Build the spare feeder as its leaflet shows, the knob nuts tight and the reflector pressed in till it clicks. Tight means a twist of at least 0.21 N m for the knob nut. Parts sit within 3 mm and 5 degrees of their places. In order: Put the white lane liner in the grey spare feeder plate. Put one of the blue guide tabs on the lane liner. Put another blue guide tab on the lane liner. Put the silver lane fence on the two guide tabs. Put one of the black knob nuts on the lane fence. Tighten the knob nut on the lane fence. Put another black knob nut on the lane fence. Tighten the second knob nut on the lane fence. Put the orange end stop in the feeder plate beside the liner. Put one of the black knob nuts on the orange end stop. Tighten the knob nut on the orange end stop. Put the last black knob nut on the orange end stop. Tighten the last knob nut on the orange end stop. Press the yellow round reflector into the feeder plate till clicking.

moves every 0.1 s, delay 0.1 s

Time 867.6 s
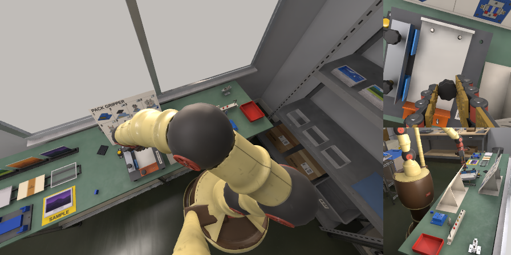C562 R430685312492598517572494569027e507547269

R523502461501481496500
R522503462502482496500
R520505463502483497500
R517508466501485498500
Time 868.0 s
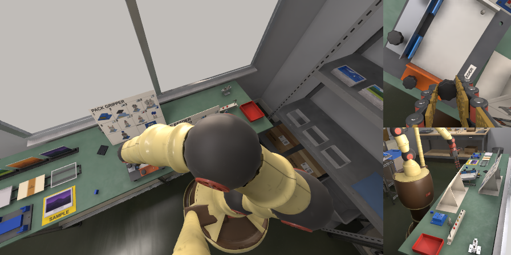C562 R439687297492598519551488585026e514544262

R513516475501490498500
R509523485500495499500
R504527494
R501526500
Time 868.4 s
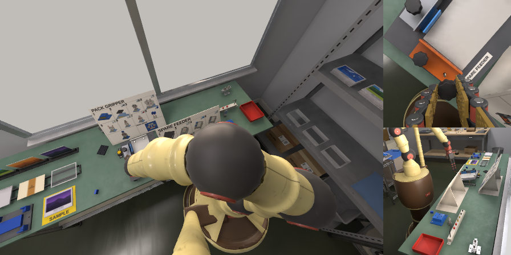C562 R442698290492598518542486590026e511547261

R499521503
R500517502
R500511501
R500507500
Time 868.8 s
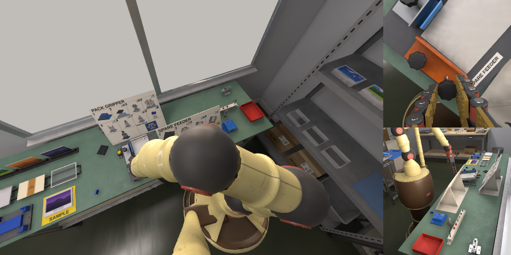C562 R442705291492598518542487590026e506551263

R500503500
hold
hold
hold
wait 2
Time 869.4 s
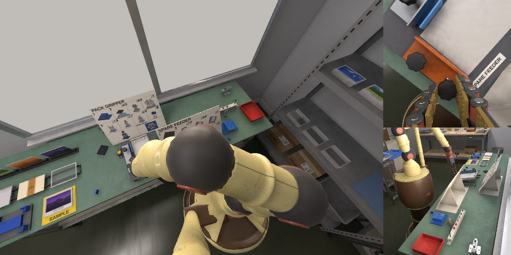C562 R441706291492598518542487590026e505552263

R500500500
hold
R500500499
hold
hold
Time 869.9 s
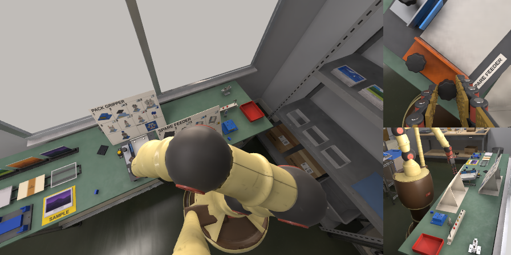C562 R441706291492598518542487590026e504552263

hold
R501499499
R502500500
R502501500
R501502499
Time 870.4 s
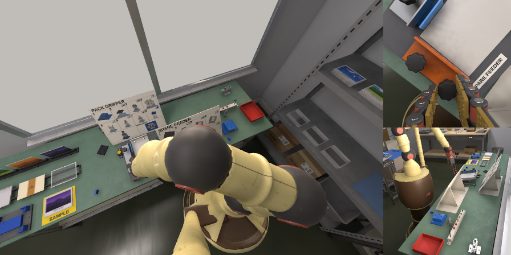C562 R441707291492598518542487590026e504553263

R500502499
R501503500
R501502500
R501501500
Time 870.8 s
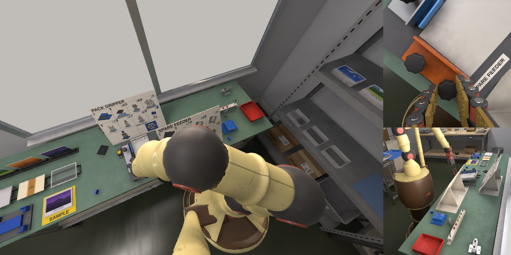C562 R441709291492598518542487590027e503554264

R501500500
hold
hold
R501500500499513502500
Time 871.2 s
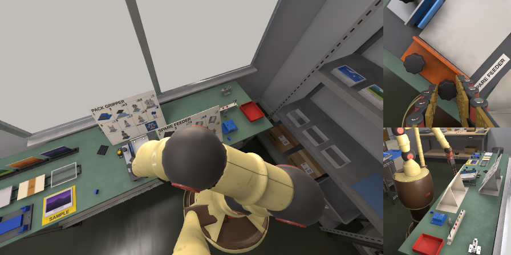C562 R441709292492598518542487590026e502554264

R501500500498528505500
R501500500497542508500
R501500500496549510500
R501500500496553510500
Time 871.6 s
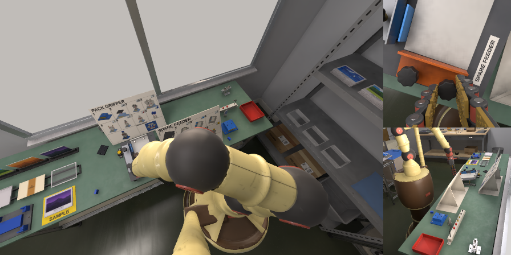C562 R441709292492598518583497556026e504556263

R501500500496554510500
R502500500496554511500
R502500500495554510500
R502500500495554510500
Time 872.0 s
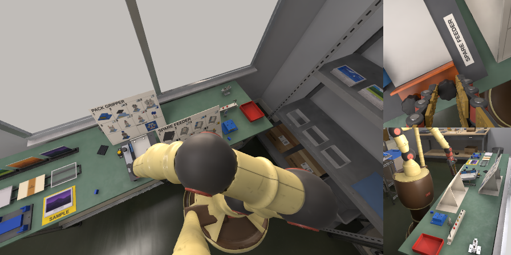C562 R440709292491598518597512481026e508558262

R502500500496554510500
R502500500496554510500
R502501499495554510500
R502501499495554510500
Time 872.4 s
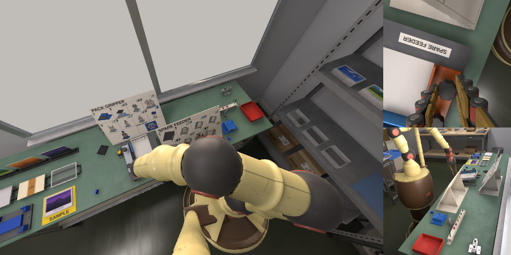C562 R440709292491598519553521418026e511561262

R502501499495553510500
R502500500495553510500
R502500500495554510500e500504501
R502500500495554510500e497502501
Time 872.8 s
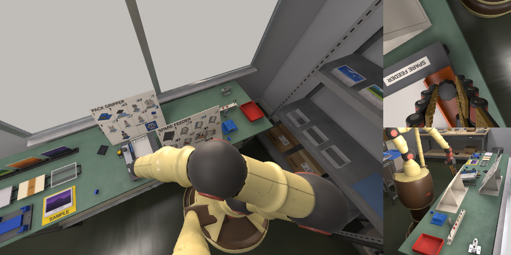C562 R440709292491598519477517404026e513563261

R502500500495554511500
R502500500495554511500
R501500500495553510500
R501500500495553510500
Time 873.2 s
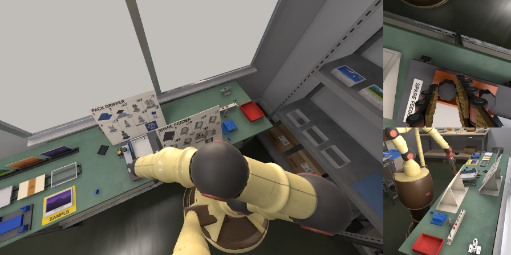C562 R440709292492598519410501456026e514565261

R501500499495554511500
R501500500496554511500
R501500500496553510500
R501500500496553510500
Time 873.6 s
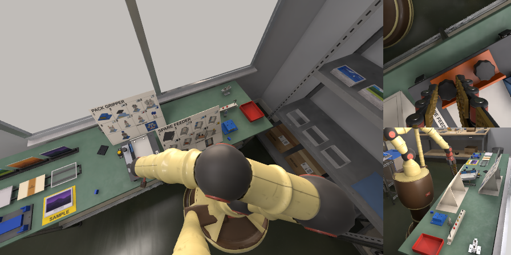C562 R440709292492598519403488523026e517567260

R501500499496553510500
R501500499496546509500
R502500499497536507500
R502500499498521504500
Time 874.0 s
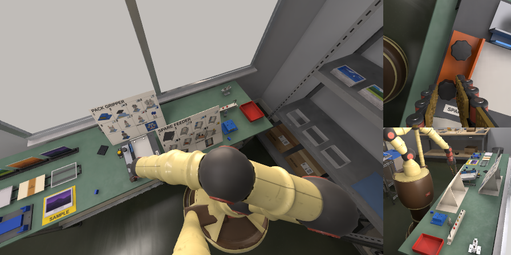C562 R440709292492598519440480577026e519569259

hold
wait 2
R501500499500500500515
R501500499500500500512
hold
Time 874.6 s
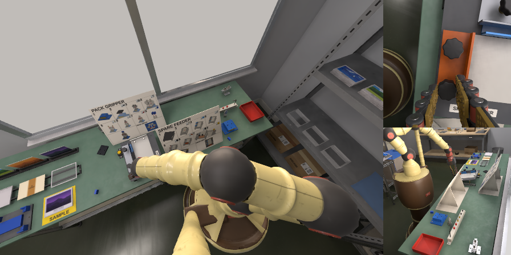C562 R440709292492598519446480582026e519569259

hold
hold
hold
hold
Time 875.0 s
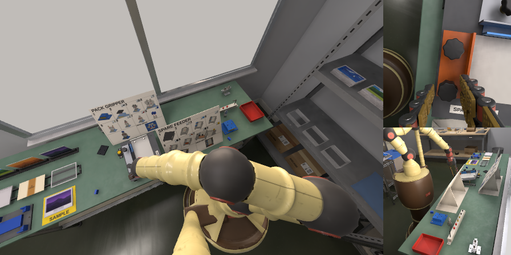C562 R441710291492598519446480582039e519569259

hold
R501498500501496499500
R501498500501489498500
R500497500502476496500
R501498500503461493500
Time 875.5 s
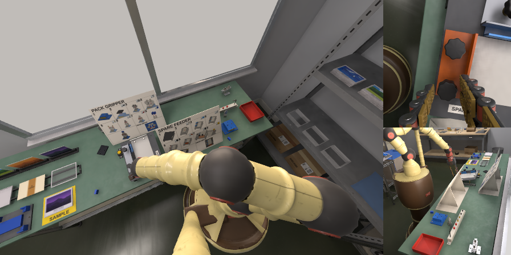C562 R441710292492598519436481575039e518568259

R501499499504452491500
R501499499505449490500
R500498499505449490500
R502499498505449490500
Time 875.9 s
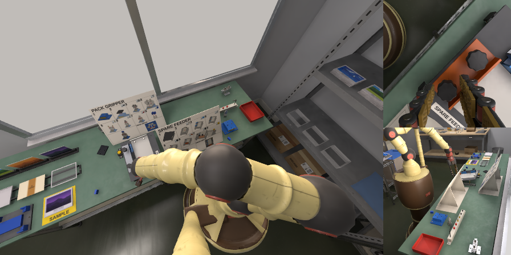C562 R440709292492598519402489515039e515565260

R502499499504449490500
R501499499504449490500
R500498499505449490500
R501498499505449490500
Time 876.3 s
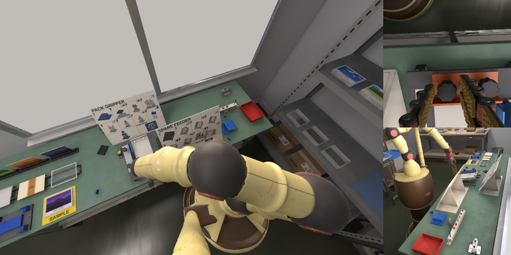C562 R440710291492598519417504444039e512562261

R501498499504449490500
R501499499504449490500
R501499499504449490500
R501498499505448491500
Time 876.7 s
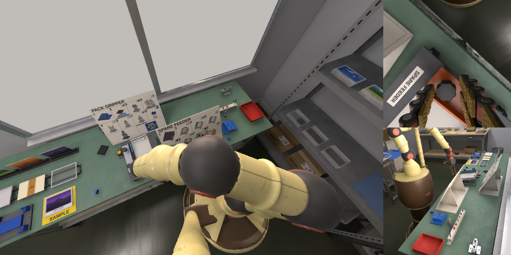C562 R441710291491598519479517404039e508559262

R501498499505448491500
R502498499505449490500
R501498500504449490500
R501499500504449490500
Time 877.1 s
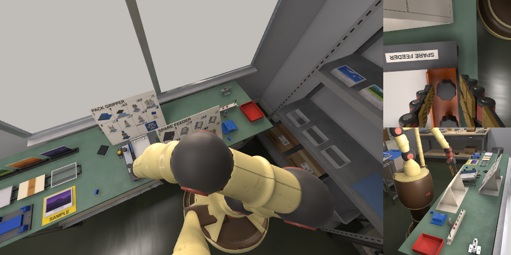C562 R441709291491598518561520423039e504556263

R501499500505449490500
R501498499505449490500
R501498499505449490500
R501498499504449491500
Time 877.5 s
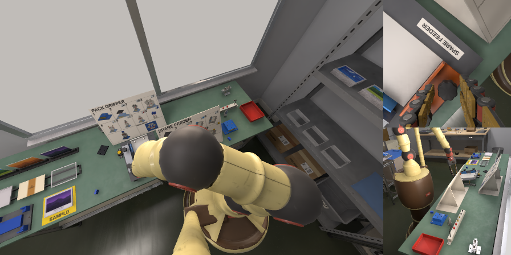C562 R441709291492598518597512478039e499553264

R501499499504449490500
R502499500505449490500
R501499500505449490500
R501498499504449490500
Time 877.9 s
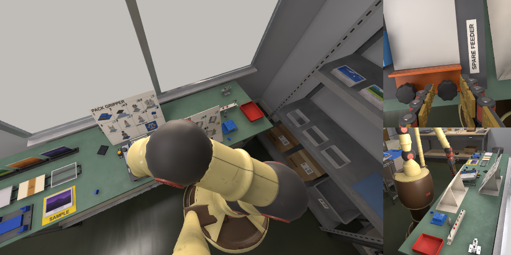C562 R441710292492598519586497551039e495550265

R501499499503456492500
R501500500503469494500
R502500500502482497500
hold
